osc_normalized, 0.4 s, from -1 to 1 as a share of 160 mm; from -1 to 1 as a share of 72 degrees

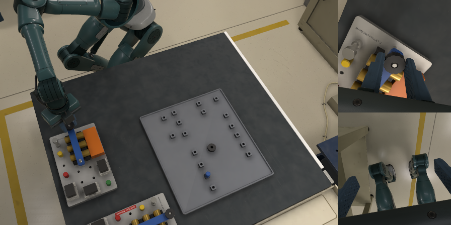R 416 -29 228, 0 0 -100, 0 -100 0, 110. L 430 459 75, 0 2 -100, -100 -9 0, 29. Base. Camera 516 1039 1034, -35 -37 -86, -77 63 4

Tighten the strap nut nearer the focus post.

[0.000, 0.000, 0.000, 0.000, 0.000, 0.000, -1.00, 0.000, 0.000, 0.000, 0.000, 0.000, 0.000, 0.20, 0.000, 0.000, 0.000]
